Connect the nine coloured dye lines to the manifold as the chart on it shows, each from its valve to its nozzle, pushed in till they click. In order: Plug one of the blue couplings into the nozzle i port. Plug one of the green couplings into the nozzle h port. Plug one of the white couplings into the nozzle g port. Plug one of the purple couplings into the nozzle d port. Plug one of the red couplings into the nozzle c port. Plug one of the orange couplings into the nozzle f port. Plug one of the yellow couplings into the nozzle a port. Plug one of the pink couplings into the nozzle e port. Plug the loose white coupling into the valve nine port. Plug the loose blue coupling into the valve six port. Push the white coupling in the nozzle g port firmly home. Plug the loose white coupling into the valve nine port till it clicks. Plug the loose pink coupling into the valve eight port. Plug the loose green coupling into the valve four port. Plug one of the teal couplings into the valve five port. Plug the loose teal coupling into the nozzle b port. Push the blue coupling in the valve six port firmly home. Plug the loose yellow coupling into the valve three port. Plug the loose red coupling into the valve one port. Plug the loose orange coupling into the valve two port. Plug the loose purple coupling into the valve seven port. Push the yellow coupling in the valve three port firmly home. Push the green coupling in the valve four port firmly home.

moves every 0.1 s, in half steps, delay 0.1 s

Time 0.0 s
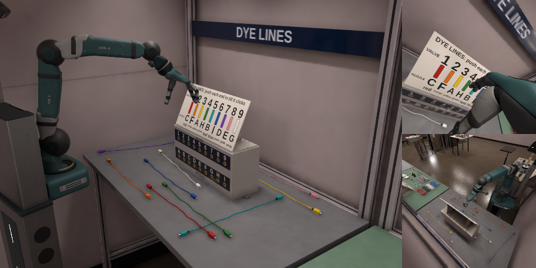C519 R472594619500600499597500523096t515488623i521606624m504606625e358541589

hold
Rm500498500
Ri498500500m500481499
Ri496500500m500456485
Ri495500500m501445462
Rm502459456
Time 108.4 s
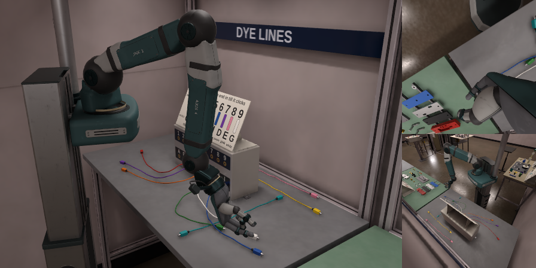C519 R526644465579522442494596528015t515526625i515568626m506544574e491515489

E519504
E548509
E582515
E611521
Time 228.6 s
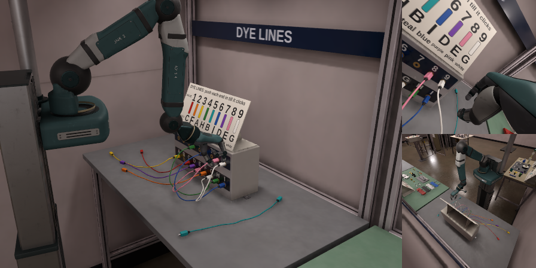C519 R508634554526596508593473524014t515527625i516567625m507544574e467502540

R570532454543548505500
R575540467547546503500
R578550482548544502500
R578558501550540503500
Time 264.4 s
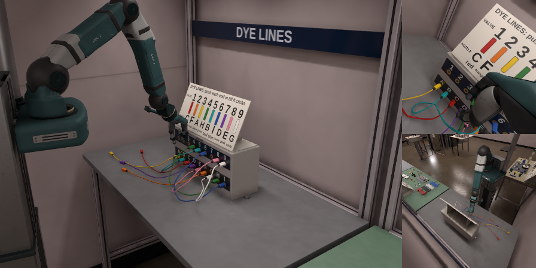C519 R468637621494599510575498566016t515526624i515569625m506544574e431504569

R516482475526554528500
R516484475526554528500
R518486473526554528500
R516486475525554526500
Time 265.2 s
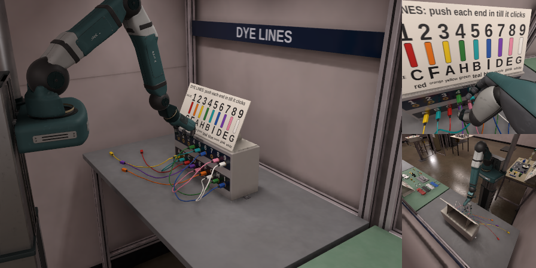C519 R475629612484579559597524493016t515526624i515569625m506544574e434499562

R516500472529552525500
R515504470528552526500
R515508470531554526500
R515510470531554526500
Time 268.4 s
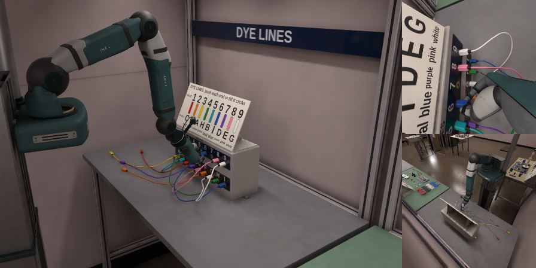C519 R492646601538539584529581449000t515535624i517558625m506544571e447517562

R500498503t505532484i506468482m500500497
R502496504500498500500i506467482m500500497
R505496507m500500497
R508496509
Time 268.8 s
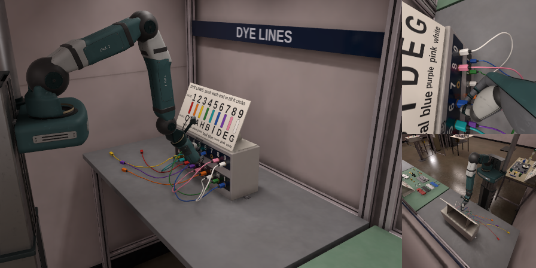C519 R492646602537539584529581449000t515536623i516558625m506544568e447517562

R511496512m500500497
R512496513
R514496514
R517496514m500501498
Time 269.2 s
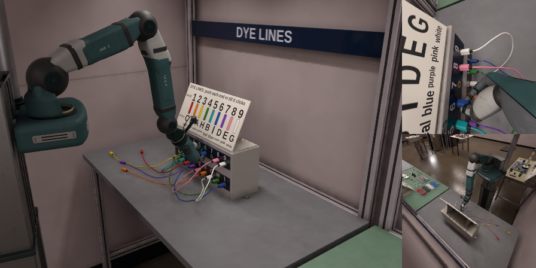C519 R492646602537540584529581449000t515536623i516558625m506544564e447517562

hold
hold
hold
R508498509t503518493i504480492
R506498505t500502500i500498500
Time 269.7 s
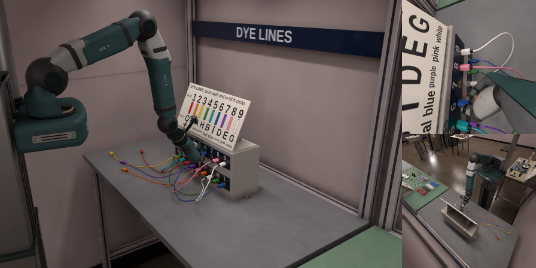C519 R493646602537540584529581448000t514537623i516558625m506545562e447517562

R503500503501500498500t500498500i499502500
R500500500t500496500i496503499
R498502499t501496500i499503499
R495500496i499503500
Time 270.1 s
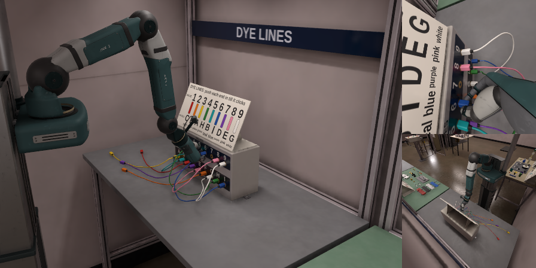C519 R493646602537539584529581449004t513534623i516561626m506545562e447517562

R483496483t500498500i499502500m500500502
R472488465500500497500t501498501
R468470454495490488500m500499507
R466454450490478478500t501494501i500504500m500499504
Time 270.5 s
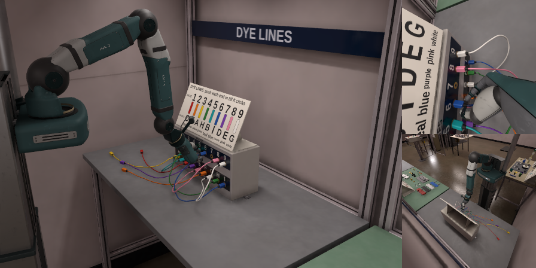C519 R489645598538539584530580449009t514531624i515564625m506545564e446515561

R470440459483468470500m500499507
R471434473478460463500m500500505
R467438477477458459500m500500505
R461446478477460459500
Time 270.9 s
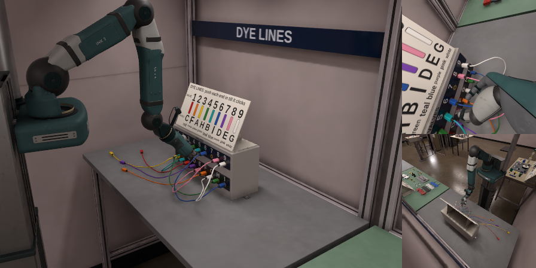C519 R482632589527543586558565450015t515526624i515568626m507543571e444505556

R454470477480468468500
R453494476485478477500
R469504484492488488500m500500501
hold
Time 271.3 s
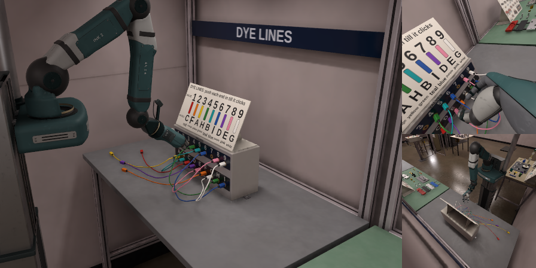C519 R472626584518551584582540459016t515525624i515568626m507544574e443502554

hold
R499500502
hold
hold
B499500501
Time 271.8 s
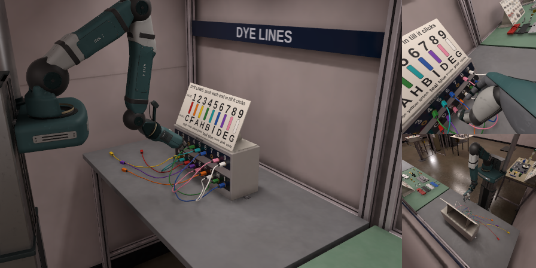C519 R471626583517551584583538460016t515525625i515568626m507543574e443503554

B493500507
B482500518
B470499531
R493496499 B459498542
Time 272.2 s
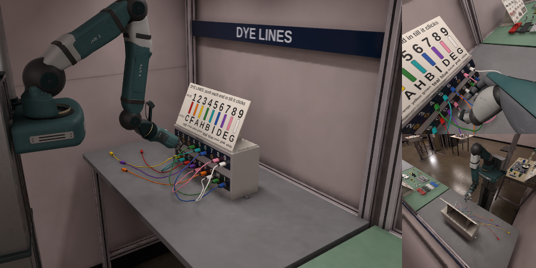C519 R464626585514552585584539462016t515525625i515568626m507544574e439503555

B449498550
B442497555
R497498497 B438497561
R496498498 B438496561
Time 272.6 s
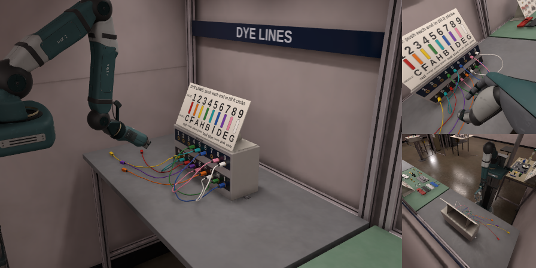C519 R429626589500551586589539477016t515525624i515568626m507544574e412503555

B440496560
R503502501500500500500 B444497554
B451498545
B460498538
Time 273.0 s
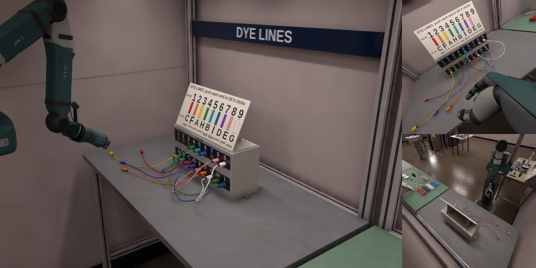C519 R390626587485551585592538493016t515525625i515568626m507544574e379503551

R503500501 B471499528
B484499514
R505502502 B498500507
B511500511
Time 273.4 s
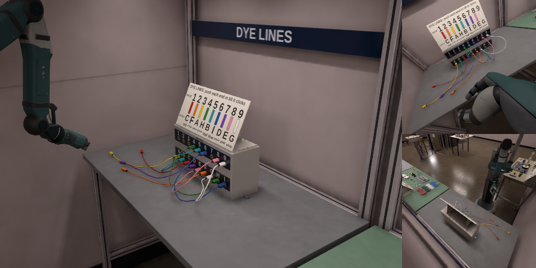C519 R375626583479551583592538499016t515525625i515568626m507544574e363503546

B524500524
B536501538
R500502504 B547502550
R500502504 B555502557
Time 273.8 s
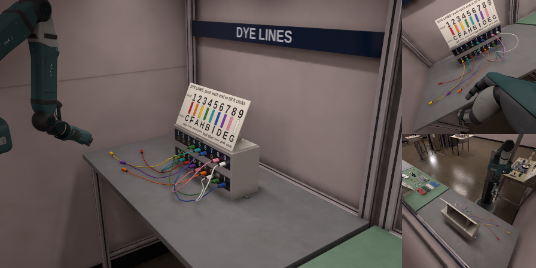C519 R374626597472551581592538507016t515525625i515568626m507544574e365503556

B560503561
B562503564
B562504563
B558503561
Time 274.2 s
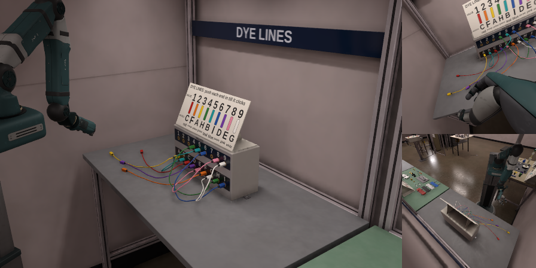C519 R366626627458551575589539524016t515525625i515568626m507544574e365503583

B552503553
B543502544
B532501532
R500498496 B520501519
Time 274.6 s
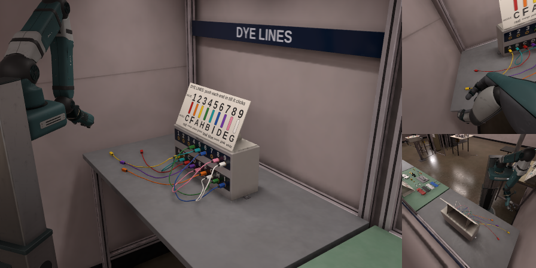C519 R356626649447551567584539537016t515525625i515568626m507544574e360503607

B510501507
R502498496 B512500490
B525500472
B539499458
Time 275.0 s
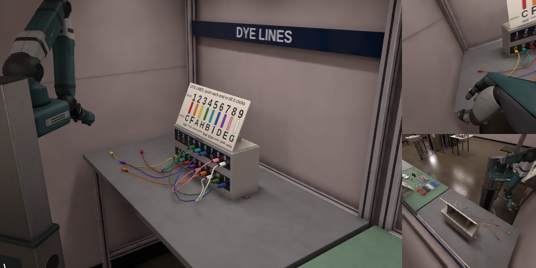C519 R358625654447551568585538537016t515525625i515568626m507544574e361503614

R506506510 B548498450
B550498449
B544499456
B531499467
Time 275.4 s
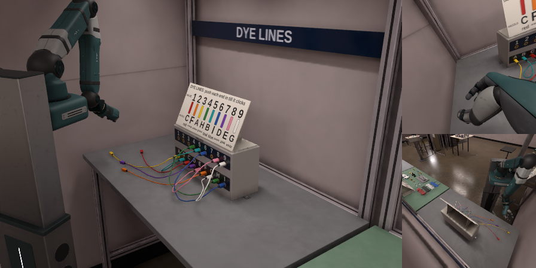C519 R384626672457552574589539525016t515525625i515568626m507544574e380503630

B515500483
R495496497
hold
hold
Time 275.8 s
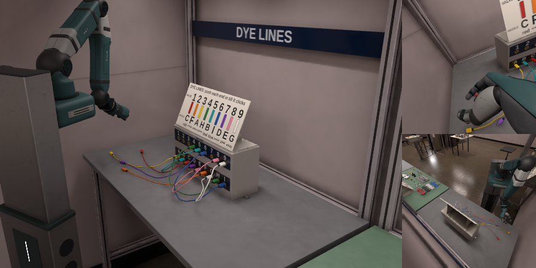C519 R392626675460551576590539521016t515525625i515568626m507544574e389503636

hold
hold
R500500498
hold
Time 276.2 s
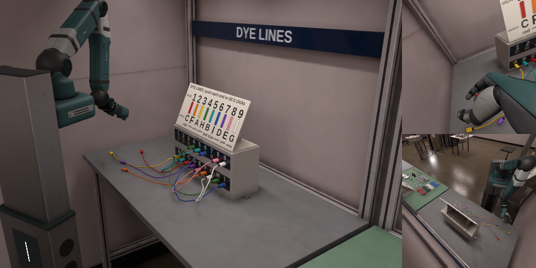C519 R392626676460551576590539521016t515525625i515568626m507544574e389503636

hold
hold
E495500
E476500
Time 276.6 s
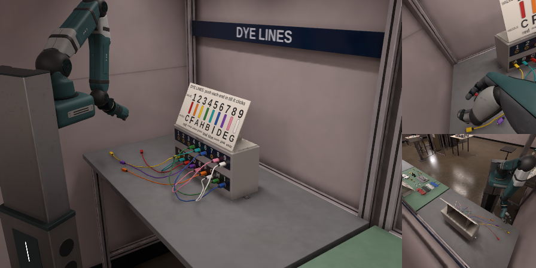C519 R392626676460551576590539521016t515525625i515568626m507544574e389503636

E446500
E412500
E383500
E366500
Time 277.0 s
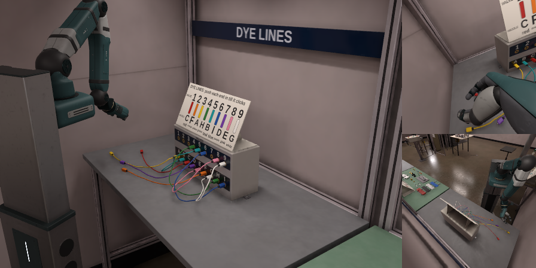C519 R392626676460551576590538521016t515525625i515568626m507544574e389503636

E362500
E373500
E397500
E432500
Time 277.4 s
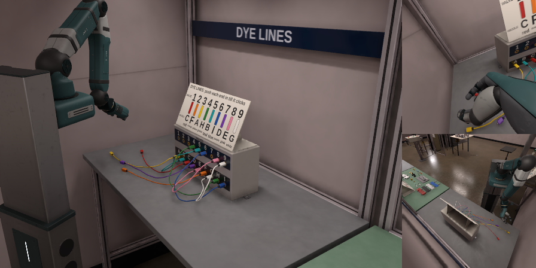C519 R392626676460551576590538521016t515525625i515568626m507544574e389503636

hold
hold
hold
hold
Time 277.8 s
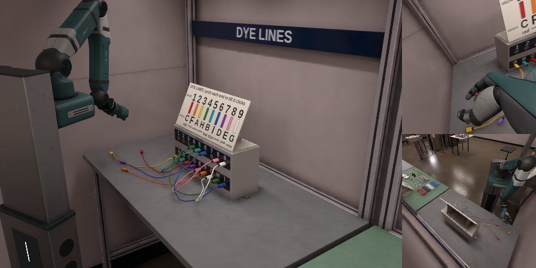C519 R392626676460551576590538521016t515525625i515568626m507544574e389503636

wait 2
R500504500t501502500i500498500
R494522498500498500500t501504499i500496499
R488544498501496498500t500502500i500499500
R482570497504490491500
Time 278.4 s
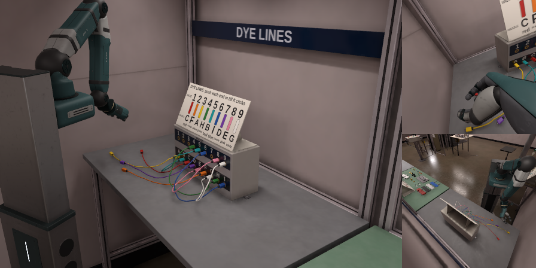C519 R391628675460552576590538521013t515527624i515567625m507544574e389505637

R476592495507484483500t500499500
R474606494510478474500
R472612494513474466500
R472612495514474465500
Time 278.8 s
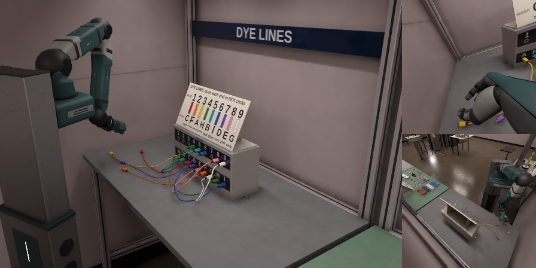C519 R386647675457553573590526534013t515527624i515567626m507544574e389529648

R474608501512476468500
R482592508508484479500
R490568513
R496536509
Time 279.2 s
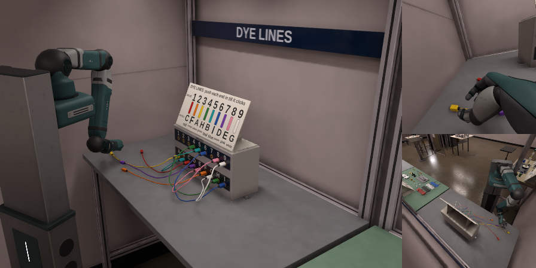C519 R381670675458556571587502550013t515527624i515567626m507544574e385559650

R499510502498500499500
hold
R502498501
R502500501500500500500
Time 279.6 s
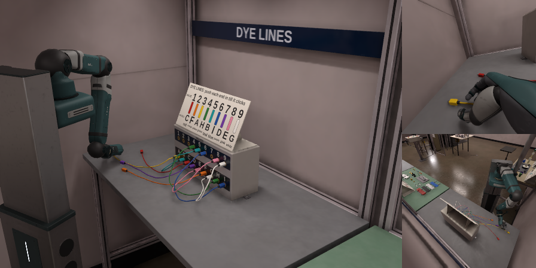C519 R380675676457557570586502551013t515527624i515567626m507544574e384563650

R500500500
hold
hold
R496500526501498498500
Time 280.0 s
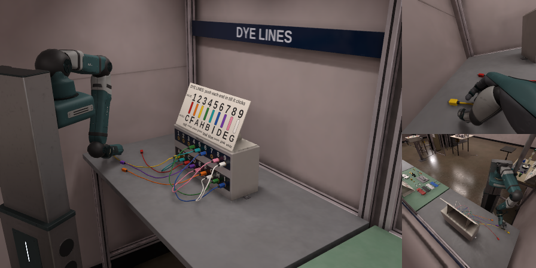C519 R380675676457557570586502551013t515527624i515567626m507544574e385563650

R491502550503494499500
R489512549503494499500
R492520538503496499500t500504500i500495500
R496520522
